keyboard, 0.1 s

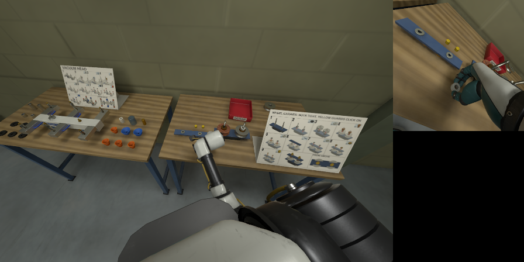R 77 663 445, 0 100 -1, 11 1 99, 18, tips 15 29 124, 24 63 125, 6 61 125, -10 43 56, -22 42 51. Base. Head -22 50. Camera 692, 0 77 64, 100 0 0

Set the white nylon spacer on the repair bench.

> f2 w1 x15
